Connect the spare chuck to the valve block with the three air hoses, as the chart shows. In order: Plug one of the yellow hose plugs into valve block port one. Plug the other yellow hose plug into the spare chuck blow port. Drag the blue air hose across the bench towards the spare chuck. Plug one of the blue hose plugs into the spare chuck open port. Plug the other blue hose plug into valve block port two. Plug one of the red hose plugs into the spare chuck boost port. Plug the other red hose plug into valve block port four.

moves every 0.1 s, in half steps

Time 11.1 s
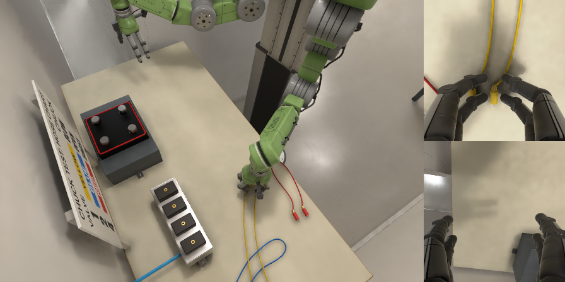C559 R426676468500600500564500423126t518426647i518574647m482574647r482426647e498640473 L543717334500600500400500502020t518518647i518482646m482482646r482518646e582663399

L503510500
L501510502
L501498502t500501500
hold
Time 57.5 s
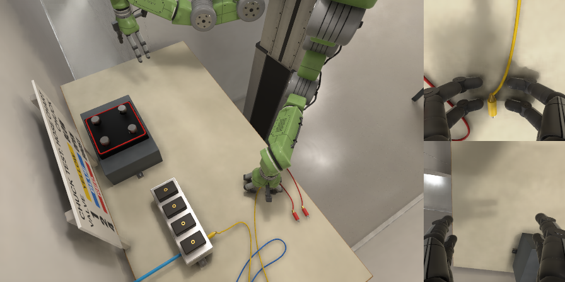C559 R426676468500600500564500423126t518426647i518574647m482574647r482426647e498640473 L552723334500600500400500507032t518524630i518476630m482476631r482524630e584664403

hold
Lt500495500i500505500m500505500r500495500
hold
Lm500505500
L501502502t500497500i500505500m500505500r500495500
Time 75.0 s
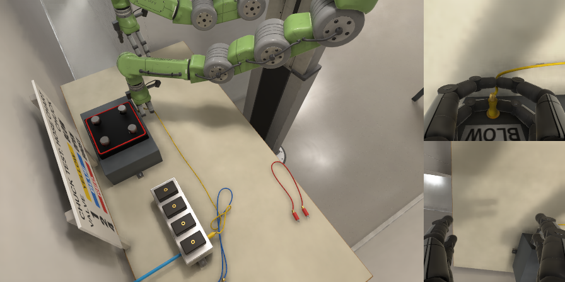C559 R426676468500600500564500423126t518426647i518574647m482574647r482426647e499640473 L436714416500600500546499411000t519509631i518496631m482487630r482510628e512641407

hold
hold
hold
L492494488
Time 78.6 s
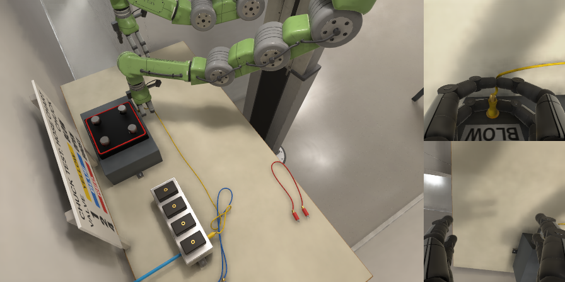C559 R426676468500600500564500423126t518426647i518574647m482574647r482426647e499640473 L437713416500600499546499411000t518509631i518496631m482487630r482510629e514644407

Lt500515502i500480500m500489501r500514502
Lt500517503i500478501m500488501r500515502
L504498499t500509501i500488501r500509502
L504494499t500502499m500497500
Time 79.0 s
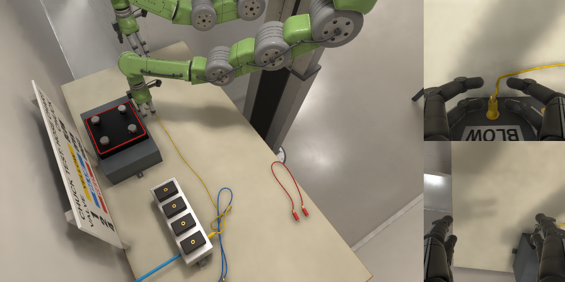C559 R426676468500600500564500423126t518426647i518574647m482574647r482426647e499640473 L437713416500600499546499411034t518525632i518476630m482476631r482524630e514644407

L504492499
Li500501500r500499500
hold
L504498502
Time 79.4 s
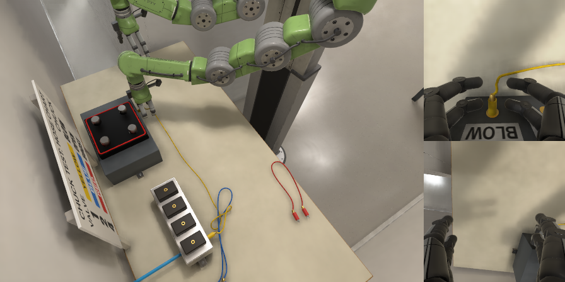C559 R426676468500600500564500423126t518426647i518574647m482574647r482426647e499640473 L437713416500600499546499411033t518524631i518476630m482476631r482524631e514644407

hold
hold
hold
L510480502
L520460504
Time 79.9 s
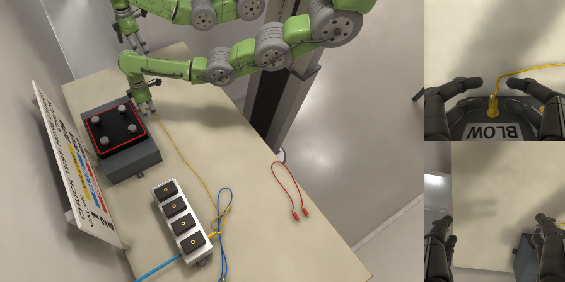C559 R426676468500600500564500423126t518426647i518574647m482574647r482426647e499640473 L437711417500600500546499411032t518524631i518476630m482476631r482524631e515645407

L539452487501496502500
L559454468500492500500
L573464453502490499500
L575476446500488497500
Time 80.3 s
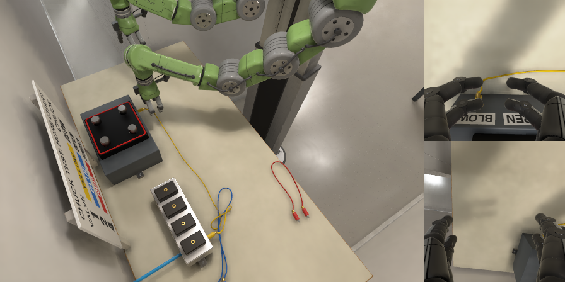C559 R426676468500600500564500423126t518426647i518574647m482574647r482426647e499640473 L448702411499600500551501414032t518524631i518476630m482476631r482524631e525655404

L575484444500488497500
L574488442499488498500
L573492438499486498500
L573496432499486496500
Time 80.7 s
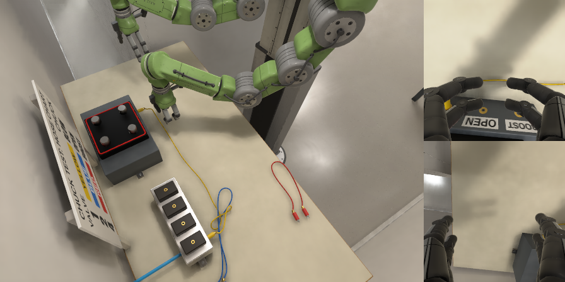C559 R426676468500600500564500423126t518426647i518574647m482574647r482426647e499640473 L464699398498600500559501419032t518524631i518476630m482476631r482524631e538663399

L568498429499486496500
L561496427500486497500
L557494422500486497500
L555494419499486498500
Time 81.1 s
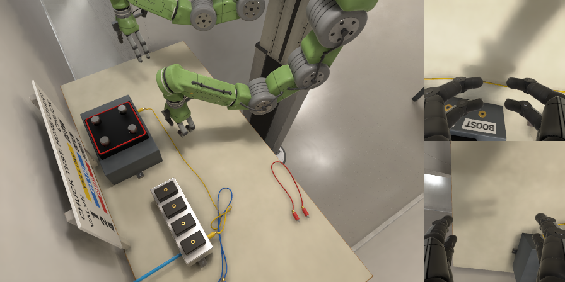C559 R426676468500600500564500423126t518426647i518574647m482574647r482426647e499640473 L477698383499600501567501425032t518524631i518476630m482476631r482524631e549664393

L550496417499486498500
L549496416499486498500
L548496414499486498500
L546496416499486498500
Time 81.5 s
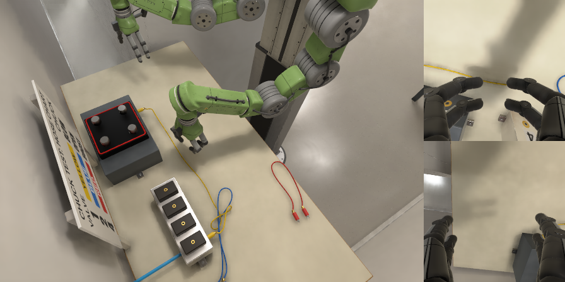C559 R426676468500600500564500423126t518426647i518574647m482574647r482426647e498640473 L487697365499600501574501433032t518524631i518476630m482476631r482524631e556663389

L544498415499484498500
L542500414499484498500
L541500412497484500500
L542500414497484500500
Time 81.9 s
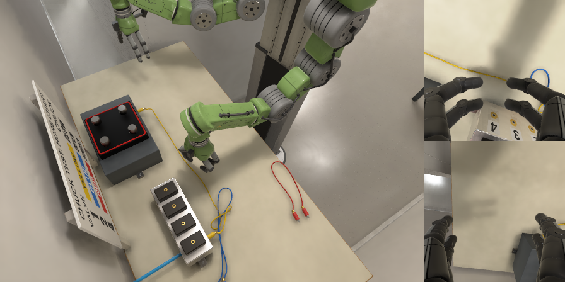C559 R426676468500600500564500423126t518426647i518574647m482574647r482426647e499640473 L496697346500600501581501442032t518524631i518476630m482476631r482524631e558663384

L545500417499482498500
L547500420500482500500
L547500420500482500500
L548500417497480500500
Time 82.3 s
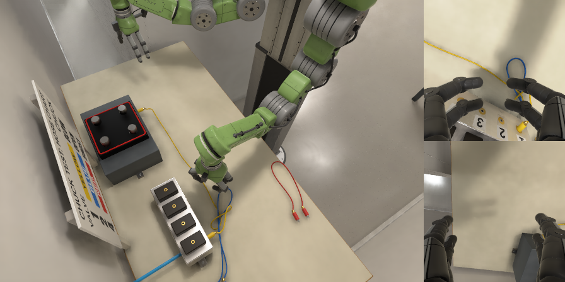C559 R426676468500600500564500423126t518426647i518574647m482574647r482426647e499640473 L506698328500600501588501453032t518524631i518476630m482476631r482524631e559662377

L546502416497480500500
L543506418499480498500
L537504426499482498500
L530502437497484500500
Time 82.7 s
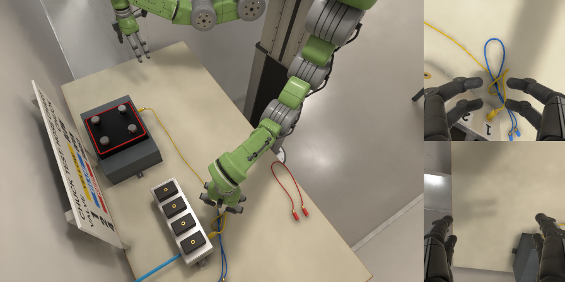C559 R426676468500600500564500423126t518426647i518574647m482574647r482426647e499640473 L515699310500600501594500467032t518524631i518476630m482476631r482524631e559662368

L524500454498488501500
L518498469498492501500
L510498487
L503498497499498498500
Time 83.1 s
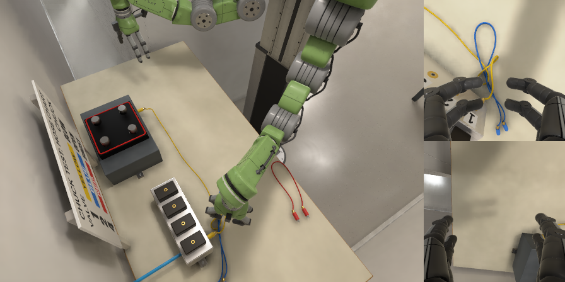C559 R426676468500600500564500423126t518426647i518574647m482574647r482426647e499640473 L519699303499600501596501473032t518524631i518476630m482476631r482524631e560661364

hold
hold
hold
hold
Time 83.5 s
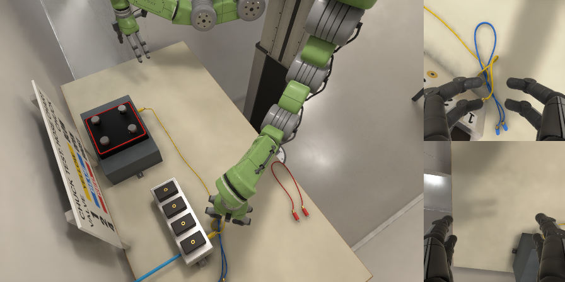C559 R426676468500600500564500423126t518426647i518574647m482574647r482426647e499640473 L519699303500600500596500474032t518524631i518476630m482476631r482524631e559661364

L505498512t500495500i500505500m500505500r500495500
L506498526498502501500
L508500543i500505500m500505500r500495500
L511504553500504500500t500497500i500505500m500505500r500495500
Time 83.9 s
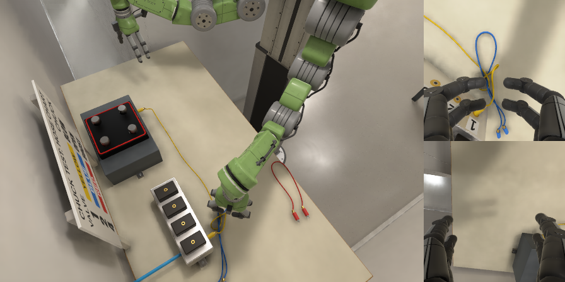C559 R426676468500600500564500423126t518426647i518574647m482574647r482426647e499640473 L520699309500600499596500472023t518520631i518481630m482480631r482519631e561663368

L511508556i500505500m500505500r500495500
L510512555502504499500t500497500i500505500m500505500r500495500
L511516553502504499500t500497499i500505500m500505500r500495499
L510520552500506500500t500496499i500505500m500505500r500495499
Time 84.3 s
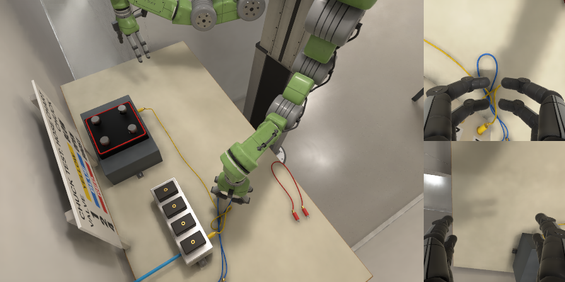C559 R426676468500600500564500423126t518426647i518574647m482574647r482426647e499640473 L522702321500600499595500469014t518516631i518487630m482486631r482513631e566666378

L509528548t500496500i500505500m500505500r500495500
L509532542500504500500t500496500i500505500m500505500r500495500
L507534533502504499500t500496500i500505500m500505500r500495500
L504534526502504499500t500496500i500505500m500505500r500495500
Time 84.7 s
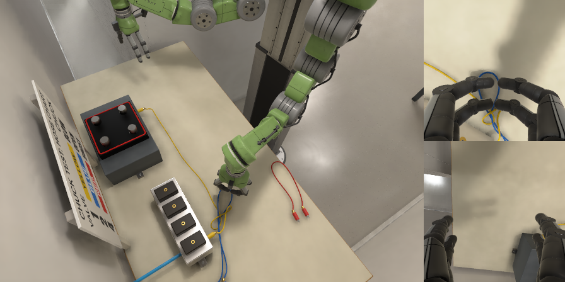C559 R426676468500600500564500423126t518426647i518574647m482574647r482426647e499640473 L523709329501600499594499466003t518511631i518492631m482492631r482508630e571670385

L501526517t500496500i500504500m500505500r500496500
L502516512501502502500t500496500i500503500r500497500
L502508506t500495500
Lt500500499m500502498
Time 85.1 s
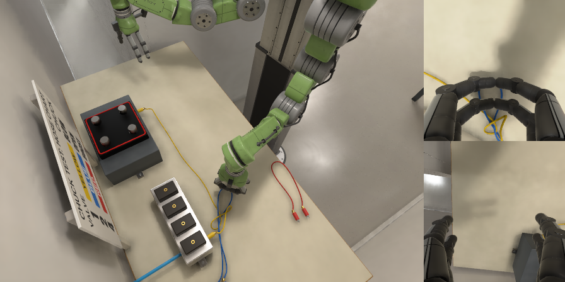C559 R426676468500600500564500423126t518426647i518574647m482574647r482426647e498640473 L523712331500600500594500465000t518507631i518494631m482494632r482507632e572672387

Lt500498498i500506497m500506497r500494497
Lt500497497i500507496m500508496r500492496
Lm500508496
L500500500r500493496
L498502501
L497506500
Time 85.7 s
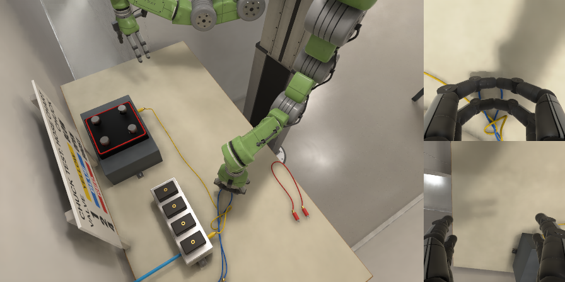C559 R426676468500600500564500423126t518426647i518574647m482574647r482426647e498640473 L523713331500600500594500465000t518508630i518496631m482494631r482506631e572672387

L497508500
L497508500
L497508500
L497508500
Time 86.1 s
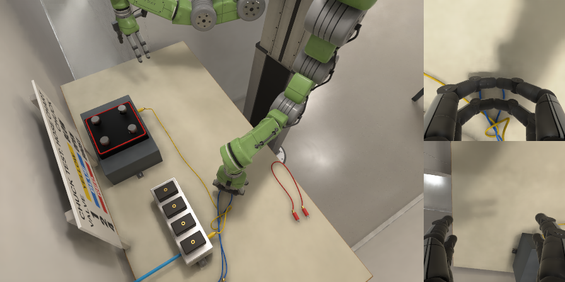C559 R426676468500600500564500423126t518426647i518574647m482574647r482426647e498640473 L522715331500600500594500465000t518508630i518496631m482494631r482506631e572673387

L498510501
L498510501
L500510500
L500510500
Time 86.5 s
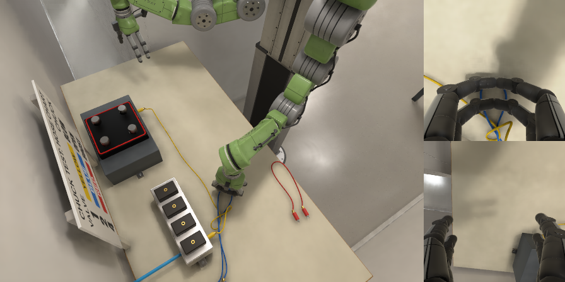C559 R426676468500600500564500423126t518426647i518574647m482574647r482426647e499640473 L521717331500600500594500465000t518508630i518496631m482494631r482506631e572673387

L501510502
L502510499
L502510499
L501510502
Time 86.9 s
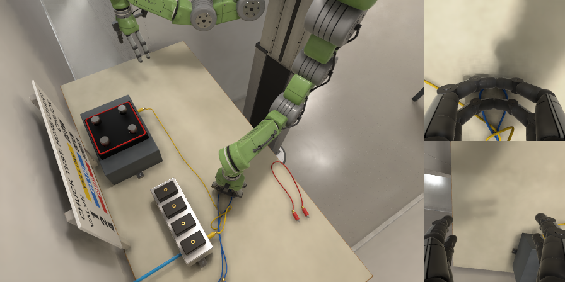C559 R426676468500600500564500423126t518426647i518574647m482574647r482426647e499640473 L521720331500600500594500465000t518508630i518496631m482494631r482506631e572674387

L501510502
L501508502
L503508500
L503508500
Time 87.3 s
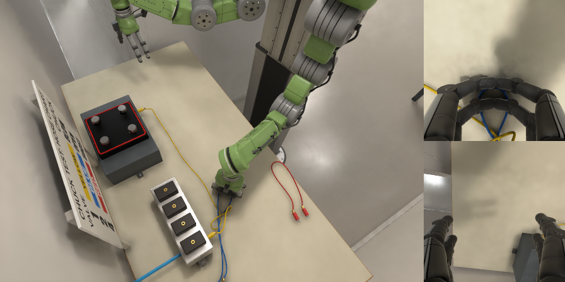C559 R426676468500600500564500423126t518426647i518574647m482574647r482426647e499640473 L521722331500600500594500465000t518508630i518496631m482494631r482506631e572674387

L503508500
hold
L501498502
hold
hold
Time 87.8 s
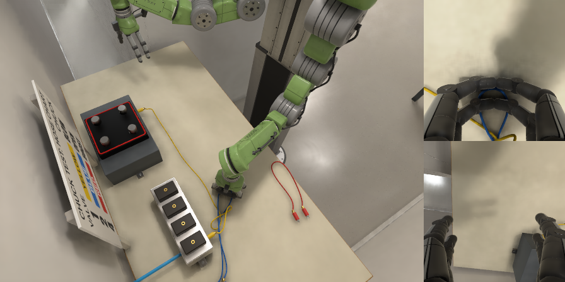C559 R426676468500600500564500423126t518426647i518574647m482574647r482426647e498640473 L521723331500600500594500465000t518508630i518496631m482494631r482506631e572674388

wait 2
L503500500
hold
L504500505
L506500513
L511500522
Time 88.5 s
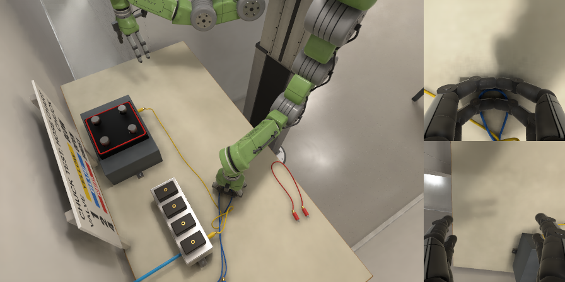C559 R426676468500600500564500423126t518426647i518574647m482574647r482426647e498640473 L522723332500600500594500465000t518508630i518496631m482494631r482506631e573675388

L515500530499498498500
L519500534
L517500535500498500500
L514500535501496502500
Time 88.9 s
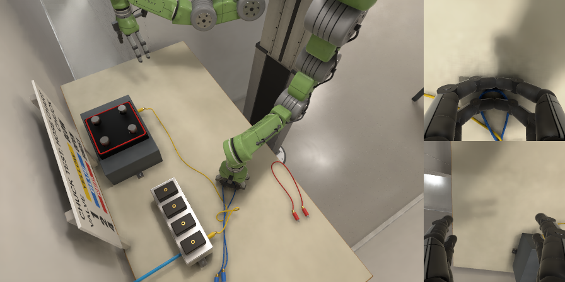C559 R426676468500600500564500423126t518426647i518574647m482574647r482426647e499640473 L525723340500600499594499466000t518508630i518496631m482494631r482506631e577675394

L513500534
L513500534500496500500
L513500534500496500500
L513500534502496499500
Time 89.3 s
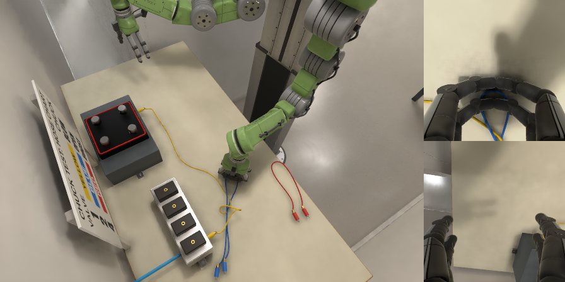C559 R426676468500600500564500423126t518426647i518574647m482574647r482426647e498640473 L527723347500600499595499469000t518508630i518496631m482494631r482506631e582676399

L513500534502496499500
L511500535500494500500
L513502536500494500500
L510502536501494502500
